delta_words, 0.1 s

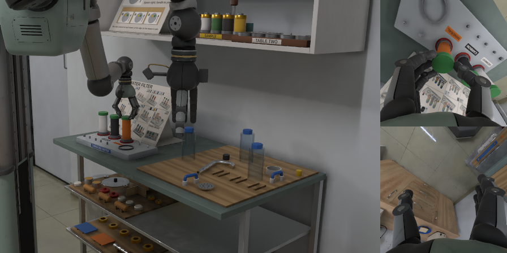R -13 251 1072, 0 100 0, 5 0 100, 126, tips 0 -75 145, 23 74 147, 0 74 147, -23 74 147. L -285 457 2089, 3 100 -1, -98 3 21, 42, tips 0 29 145, 23 -23 146, 0 -31 147, -23 -20 145. Base. Camera 614, 1 23 97, 100 -2 0

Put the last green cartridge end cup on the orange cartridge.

R right 0i500500500m500500500r500500500 L down 5 close 14t500489497i500504499m500516496r500501500 B500500500
